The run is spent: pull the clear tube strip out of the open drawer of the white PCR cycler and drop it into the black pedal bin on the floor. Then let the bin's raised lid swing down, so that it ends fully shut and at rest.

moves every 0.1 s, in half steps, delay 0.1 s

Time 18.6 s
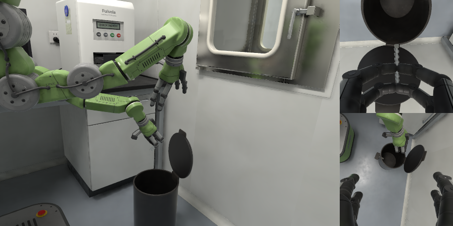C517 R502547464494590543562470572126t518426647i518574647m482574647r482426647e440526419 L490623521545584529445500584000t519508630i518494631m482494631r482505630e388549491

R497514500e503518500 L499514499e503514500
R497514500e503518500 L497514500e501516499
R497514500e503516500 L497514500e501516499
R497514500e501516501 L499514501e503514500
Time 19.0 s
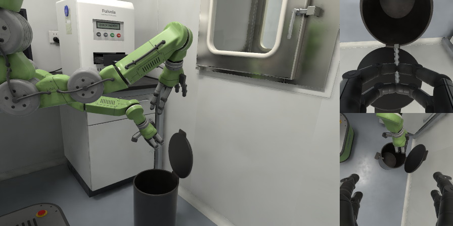C517 R502550464494590543562470572126t518426647i518574647m482574647r482426647e440529419 L491626521545584529445500584000t519508630i518494631m482494631r482505630e388552491

R497514500e503516500 L497514500e503514500
R497514500e503516500 L497514500e501514499
R497514500e503516500 L497514500e501514499
R497514500e503516500 L500514500e503514500
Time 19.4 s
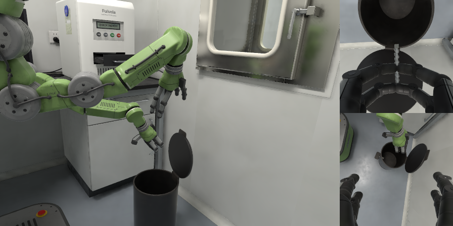C517 R502553464494590543562470572126t518426647i518574647m482574647r482426647e440533419 L490629521545584529445500584000t519508630i518494631m482494631r482505630e388556491

R497516500e503520500 L497516500e503514500
R497512500e503516500 L497512500e501514499
R497510500e503514500 L497512500e501512499
R497512500e503514500 L500512500e503512500
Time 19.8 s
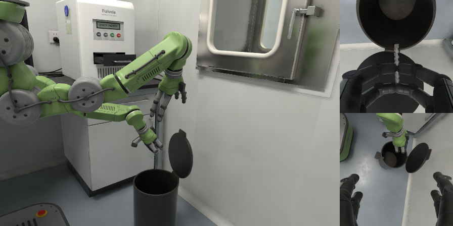C517 R502557464494590543562470572126t518426647i518574647m482574647r482426647e440536419 L490633521545584529445500584000t519508630i518494631m482494631r482505630e388559491

R497514500e501516501 L497514500e503514500
R497514500e501516501 L497512500e501514499
R497512500e503516500 L497512500e501512499
R497512500e503516500 L497512500e503512500
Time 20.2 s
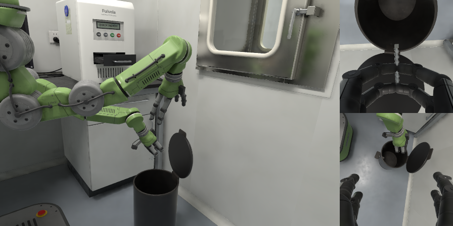C517 R502560464494590543562470572126t518426647i518574647m482574647r482426647e440539419 L490636521545584529445500584000t519508630i518494631m482494631r482505630e388562491

R497512500e503514500 L499514499e503512500
R497512500e501514501 L500512500e503512500
R497512500e501516501 L499512501e503514500
R497514500e503518500 L499514501e501514499
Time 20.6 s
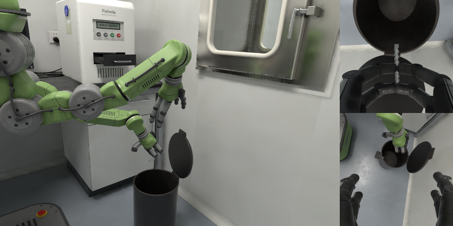C517 R502563463494590543562470572126t518426647i518574647m482574647r482426647e440542419 L491639521545584529445500584000t519508630i518494631m482494631r482505630e388565491

R497514500e503518500 L497516500e501516499
R497516500e501518501 L499516499e501516499
R497514500e503516500 L497514500e501516499
R497516500e503518500 L497514500e501514499
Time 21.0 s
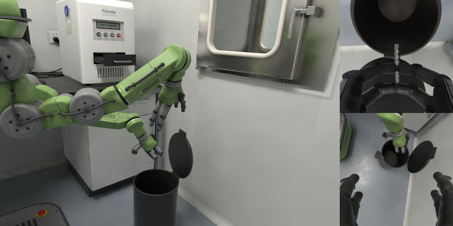C517 R502566464494590543562470572126t518426647i518574647m482574647r482426647e440546419 L491642521545584529445500584000t519508630i518494631m482494631r482505630e388569491

R497514500e503516500 L497514500e501514499
R497512500e503514500 L497512500e501514499
R497512500e503516500 L500512500e503512500
R497512500e503516500 L499512501e503512500
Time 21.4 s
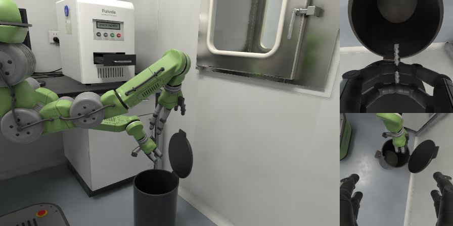C517 R502570464494590543562470572126t518426647i518574647m482574647r482426647e440549419 L490645521545584529445500584000t519508630i518494631m482494631r482505630e388572491

R497514500e503516500 L497516500e503512500
R497512500e503514500 L497512500e501512499
R497512500e503514500 L499512499e501512499
R497512500e503514500 L500510500e501512499
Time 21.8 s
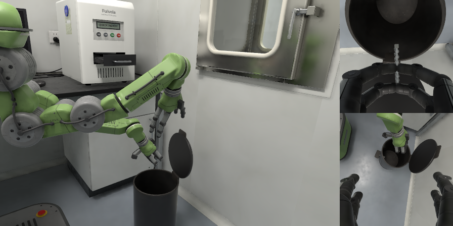C517 R502573464494590543562470572126t518426647i518574647m482574647r482426647e440552419 L490649521545584529445500584000t519508630i518494631m482494631r482505630e388575491

R497514500e503516500 L497514500e503514500
R497512500e503514500 L497512500e501514499
R497512500e503514500 L497512500e501512499
R497510500e503512500 L500510500e503510500
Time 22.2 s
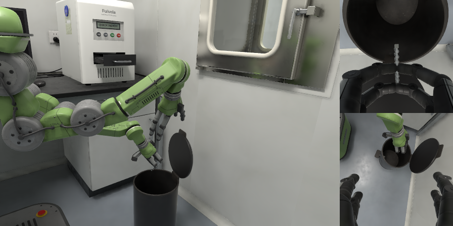C517 R502576464494590543562470572126t518426647i518574647m482574647r482426647e440555419 L490652521545584529445500584000t519508630i518494631m482494631r482505630e388578491

R497510500e503514500 L499512501e503512500
R497512500e503514500 L499512501e501514499
R499514499e503516500 L497514500e501514499
R499514499e503516500 L499512499e501512499
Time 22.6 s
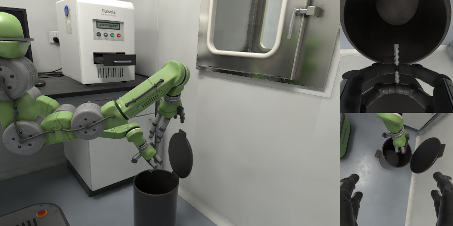C517 R502578464494590543562470572126t518426647i518574647m482574647r482426647e440558419 L490654521545584529445500584000t519508630i518494631m482494631r482505630e388581492

R497510500e504514501 L499512499e501512499
R497510500e503514500 L497512500e501512499
R499510501e503512500 L497510500e501512499
R499512501e503514500 L499510501e503510500
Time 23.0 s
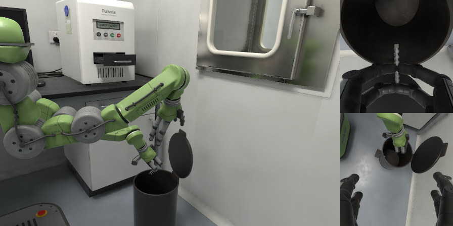C517 R502581463494590543562470572126t518426647i518574647m482574647r482426647e440561419 L490657521545584529445500584000t519508630i518494631m482494631r482505630e388584491

R497512500e503514500 L500510500e503510500
R497512500e503514500 L500512500e501512499
R497512500e503516500 L497514500e501514499
R497512500e503514500 L497512500e501514499
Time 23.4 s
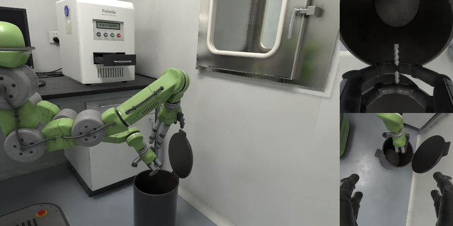C517 R502584464494590543562470572126t518426647i518574647m482574647r482426647e440563419 L491660521545584529445500584000t519508630i518494631m482494631r482505630e388586491

R497512500e503514500 L497512500e501512499
R497510500e503512500 L500508500e501512499
Re503508500 Le500512500
Re503502500 Le499510499
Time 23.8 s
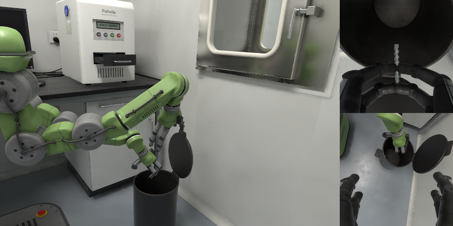C517 R502587464494590543562470572126t518426647i518574647m482574647r482426647e440566419 L490663521545584529445500584000t519508630i518493631m482494631r482505630e388589491

L497498500
hold
hold
Lt500497498i500504497m500505497
Lt500499499i500502499m500502499r500498499
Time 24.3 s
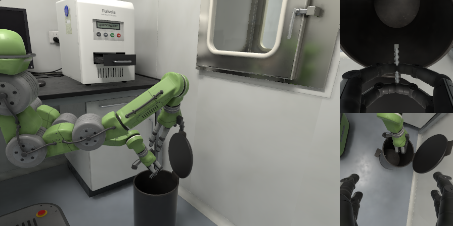C517 R502587464494590543562470572126t518426647i518574647m482574647r482426647e440566419 L490663521545584529445500584000t519508630i518493631m482494631r482505630e388591491

Lt500501500i500499500m500499500r500501500
Lm500499500
Lt500502500i500498500m500498500r500502500
Lt500503500i500497500m500498500r500502500
Lt500505500i500494500m500494500r500506500
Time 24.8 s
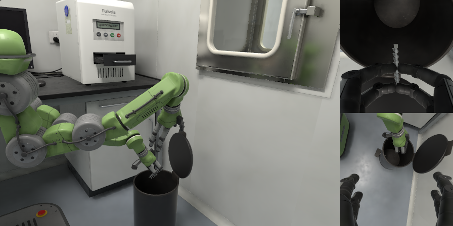C517 R502587464494590543562470572126t518426647i518574647m482574647r482426647e440566419 L490663521545584529445500584000t519509631i518492631m482492631r482507630e388591491

Lt500510501i500489500m500489500r500511500
Lt500514501i500485500m500485500r500516500
Lt500517500i500482500m500482500r500518501
Lt500516504i500481505m500481505r500519506
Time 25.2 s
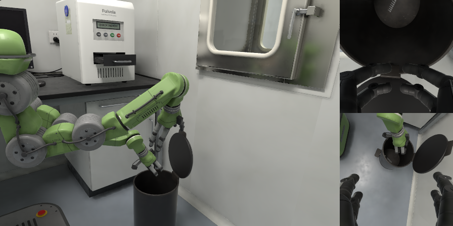C517 R502587464494590543562470572126t518426647i518574647m482574647r482426647e440566419 L490663521545584529445500584020t519519631i518483631m482483631r482517630e388591491

Lt500515510i500482512m500481512r500515511
Lt500513514i500485514m500485514r500516514
Li500491510
hold
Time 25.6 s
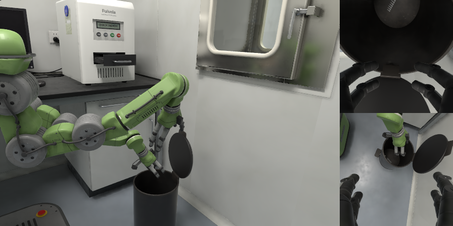C517 R502587464494590543562470572126t518426647i518574647m482574647r482426647e440566419 L490663521545584529445500584064t519539641i518460642m482459642r482538641e388591491

Lt500501502r500501502
Lm500500501
Lt500501500
hold
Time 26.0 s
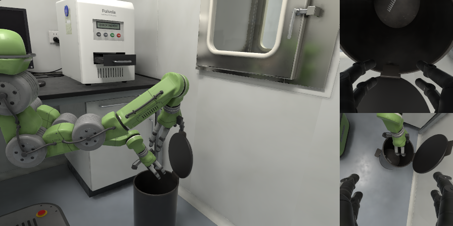C517 R502587464494590543562470572126t518426647i518574647m482574647r482426647e440566419 L490663521545584529445500584071t519543647i518456646m482456646r482544646e388591491

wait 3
R500498508498496496500t500505500i500495500m500495500r500505500 L486492509t500505500i500495500m500495500r500505500
R504500523497492489500t500510500i500490500m500490500r500510500 L471484522500496500500t500511500i500489500m500489500r500511500
R506502541494484480500t500511500i500489500m500489500r500511500 L448476541500494500500t500516500i500484500m500485500r500516500
R509504555491478475500t500510500i500489500m500489500r500511500 L433468555500492500500t500516500i500482500m500482500r500518500
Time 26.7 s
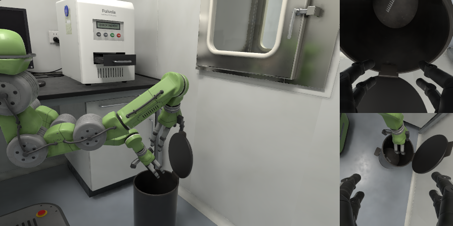C517 R503587466495591542559469574121t518431647i518568647m482568647r482432647e440567420 L488662523545584530444500583081t519548647i518452646m482452647r482548647e385593492

R511504562491476472500t500507500i500489500m500489500r500511500 L421470561499490501500t500518500i500482500m500482500r500518500
R511504562491476472500t500506500i500489500m500489500r500511500 L419472564499490501500i500485500m500485500r500515500
R511506562492476471500t500505500i500489500m500489500r500511500 L416478567500490503500m500491499
R512504563490476469500t500506500i500489500m500489500r500511500e490496534 L417482568500490503500t500505499e469512507
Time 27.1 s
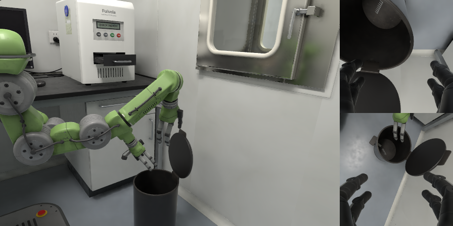C517 R505589477506593536540465585096t518443647i518555647m482555647r482445647e441570428 L473655535543585532440501580125t519570647i518429646m482429647r482571647e371598494

R512506563490476469500t500507500i500489500m500489500r500511500e490498534 L417484568500490503500e451512509
R511504565490476469500t500508500i500489500m500489500r500511500e493506537 L416486567500490500500t500501500
R509508563492474471500t500509500i500489500m500489500r500511500 L416490564500490500500
R511506562492474471500t500509500i500488500m500488500r500512500 L424488561499490501500
